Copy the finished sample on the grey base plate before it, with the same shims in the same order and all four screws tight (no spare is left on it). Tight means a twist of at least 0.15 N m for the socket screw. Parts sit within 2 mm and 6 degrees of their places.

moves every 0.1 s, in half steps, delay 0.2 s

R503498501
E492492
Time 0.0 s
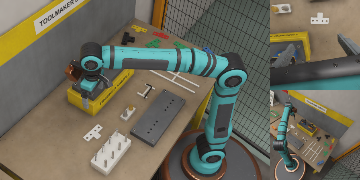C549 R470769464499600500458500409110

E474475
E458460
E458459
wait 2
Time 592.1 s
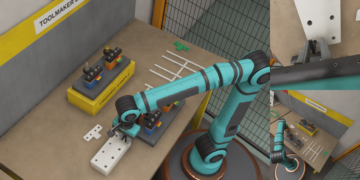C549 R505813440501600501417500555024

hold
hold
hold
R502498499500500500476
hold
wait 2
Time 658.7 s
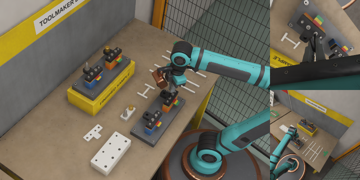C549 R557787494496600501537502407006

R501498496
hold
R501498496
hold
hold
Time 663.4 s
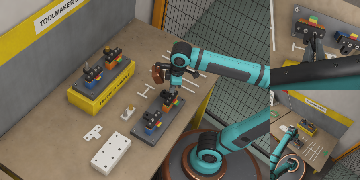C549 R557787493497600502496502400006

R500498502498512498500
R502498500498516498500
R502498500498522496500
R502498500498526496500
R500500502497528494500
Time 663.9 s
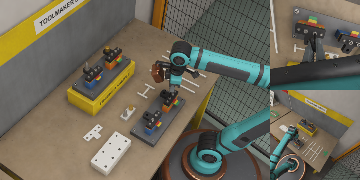C549 R558787493498600501488501401006

R502500502497528496500
R502500501497526497500
R502498499499524496500
R500498500499518496500
R500498500499514498500
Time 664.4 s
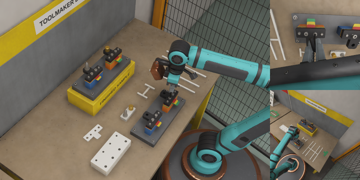C549 R558787494501600499467500406006

R500498500499510498500
R502498499500508500500
hold
hold
hold
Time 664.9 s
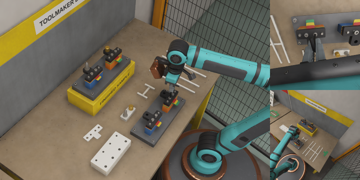C549 R558787494503600498458500409006

hold
R499500498
R497502499
hold
R500502500
R502502499
R502502499
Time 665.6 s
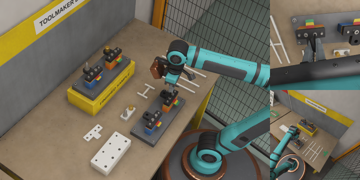C549 R557787494503600499458500409006

hold
R500502500
hold
R500498500
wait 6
R502500499
hold
R502502499
hold
hold
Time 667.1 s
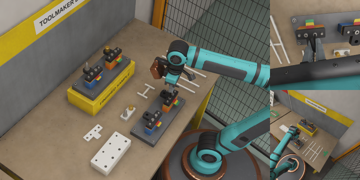C549 R558787494502600499458500409006

hold
hold
R500502500
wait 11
R498502501
hold
hold
hold
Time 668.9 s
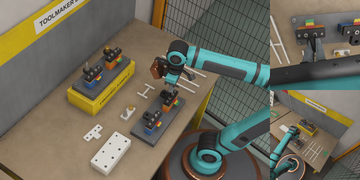C549 R557787494503600498458500409006

hold
R498500501
hold
R498502501
hold
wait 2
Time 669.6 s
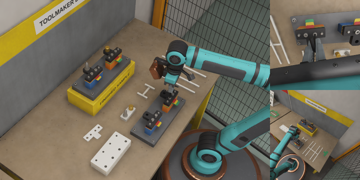C549 R557788494503600498458500409006

hold
hold
hold
R498502501
hold
hold
R500500500
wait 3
R500502500
R500502500501500502500
R502502499502500504500
hold
R502502499502500504500
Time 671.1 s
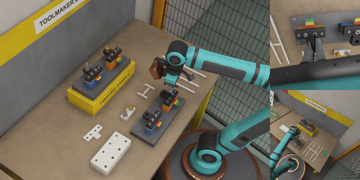C549 R557788494503600498458500409006

R502500499502500504500
R502500499
R504500498502500504500
R502502499
hold
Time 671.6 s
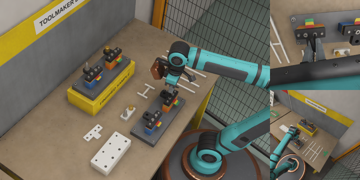C549 R557789494500600500458500409006

hold
hold
hold
R502502499500506500500
R502502499500512500500
R502502499499516498500
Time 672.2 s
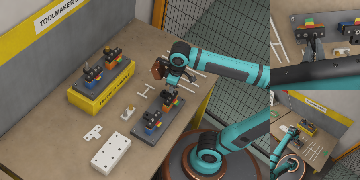C549 R558789494499600500458500409006

R501502497499516498500
R502502499499516498500
R502502499500516500500
R500502500500514500500
R500502500500512500500
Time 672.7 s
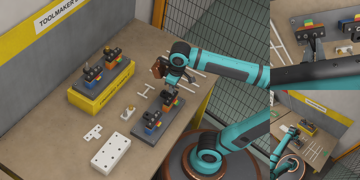C549 R558789494499600500450499414006

hold
R500498500500498500500
hold
hold
hold
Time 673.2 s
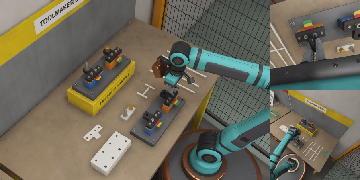C549 R558789494499600499445499417006

hold
R500500500500504500500
R500500500500508500500
R500500500500510500500
R500500500500510500500
hold
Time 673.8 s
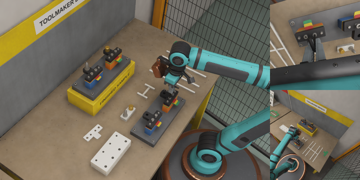C549 R558789494499600499444499417006

hold
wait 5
R502500499503498500500
R502500499503492500500
R500500500502484499500
R500500500500482500500
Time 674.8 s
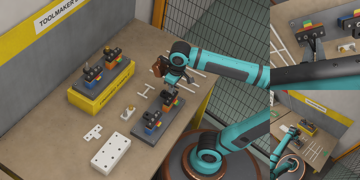C549 R558789494499600499442499418006

R500500500500484500500
hold
R502498499
R500496500
R500494500
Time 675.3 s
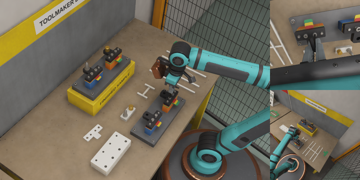C549 R558789494499600500452499412006

R502492499
R502488499
R500488500
R500486500
R500486500
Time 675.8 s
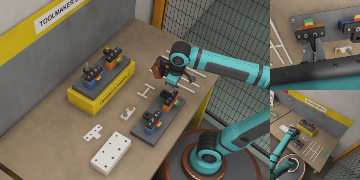C549 R558788494499600500452499412006

hold
hold
hold
R507500508501496502500
R513500516502494504500
R522500524504494507500
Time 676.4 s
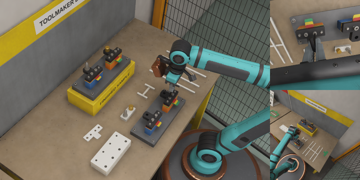C549 R558786494499600500452499412006

R526500527506494508500
R522498525505494506500
R515498517504496504500
R507498510
hold
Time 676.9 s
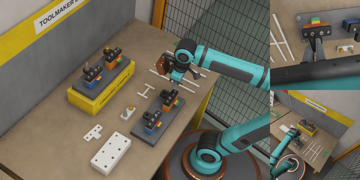C549 R562786499494600502456499410006

hold
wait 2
R497502499
hold
R497504499
R499502498
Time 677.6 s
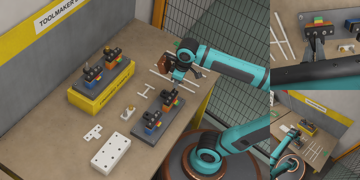C549 R562786500493600503457500410006

R501502497
R501502497
hold
hold
R500502500
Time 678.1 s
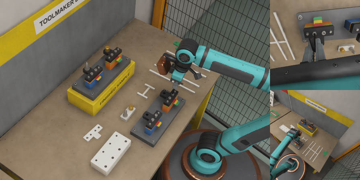C549 R562787499493600503457500410006

hold
R500498500
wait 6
R500500500
hold
R500502500
hold
hold
R501502502
hold
hold
R503502501
hold
hold
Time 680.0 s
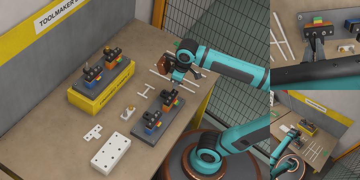C549 R562787499493600503457500410006

hold
hold
R502500499
hold
hold
R500502500
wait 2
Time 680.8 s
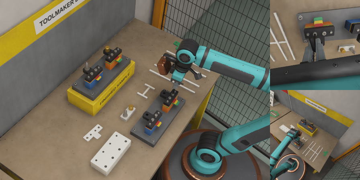C549 R563788500493600503457500410006

hold
R500500500
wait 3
R500500500499500498500
R498502501498500496500
R498502501497500495500
R498502501497500495500
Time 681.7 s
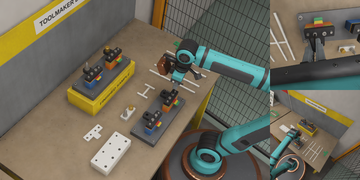C549 R562788500494600503457500410006

R498500501497500495500
R498500501497500495500
R498502501497500495500
R500502500
hold
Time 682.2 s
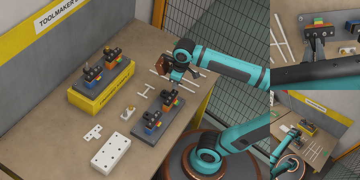C549 R562788500498600501457500410006

hold
R502502499
R500502500499500498500
hold
hold
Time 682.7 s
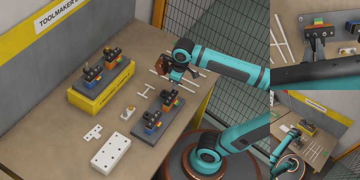C549 R562789500499600500457500410006

hold
R502502499500504500500
R502500499500510500500
R502500499500514500500
R502500499500516500500
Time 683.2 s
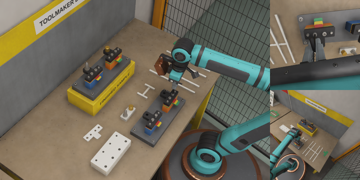C549 R562789500499600500456500410006

R500500500499516498500
R501502502499516498500
R501502502499516498500
R501502502500518500500
R500500500500518500500
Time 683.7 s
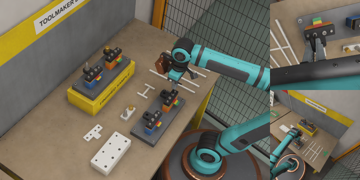C549 R562789500500600500445499416006

R500500500500518500500
R500500500500516500500
R501500502500516500500
R501502502500512500500
R501502502500510500500
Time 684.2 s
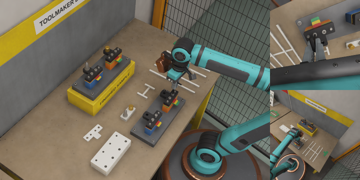C549 R562789500499600499435499424006

R500502500501508499500
hold
R500502500501506499500
R501502501500506500500
R501502501500508500500
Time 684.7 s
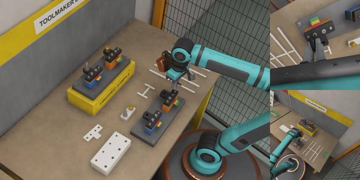C549 R562789500500600500431499428006

hold
R501502501500506500500
R501502501500506500500
R500502500501508499500
hold
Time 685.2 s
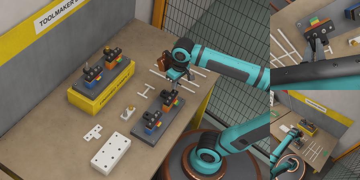C549 R562789500499600499428499431006

R500502500501506499500
R500502500500506500500
R499502501500508500500
R499502501500508500500
hold
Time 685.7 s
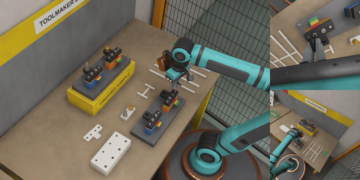C549 R562789500499600499425499434006

R500502500502506501500
R500502500502508501500
hold
R500502500501506498500
R500502500501506498500
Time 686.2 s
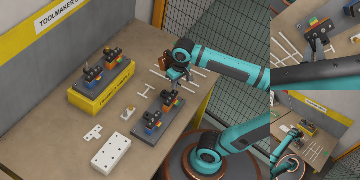C549 R562789500499600500422499437006

R500502500501508498500
R500498500500498500500
hold
hold
hold
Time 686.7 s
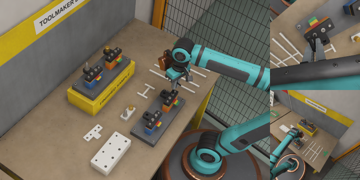C549 R562789500499600500421499438006

hold
R500498500500506500500
R500498500500510500500
R500498500500512500500
R500498500500510500500
R500498500500508500500
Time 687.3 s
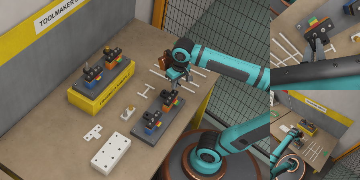C549 R562789500499600499420499440006

hold
hold
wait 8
R500498500501498498500
R500498500501492498500
R500498500501484498500
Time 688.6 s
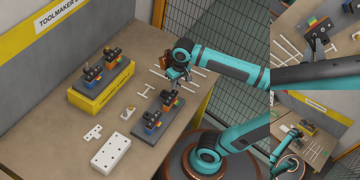C549 R562789500499600499418498443006

R500498500500480500500
R498498499500484500500
hold
hold
R501496499
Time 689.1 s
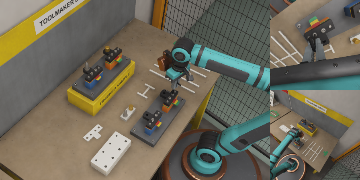C549 R562789500500600500424499434006

R501492499
R503490500
R500488500
R500488500
R500488500
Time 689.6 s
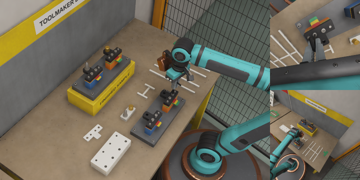C549 R562788500499600500425499434006

R500488500
R501490499
hold
hold
R500500500500498500500
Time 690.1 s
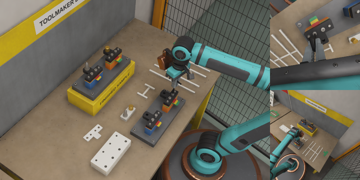C549 R562786500499600500425499434006

hold
hold
hold
R500494497500496500500
R500490497500492500500
R497486494500484500500
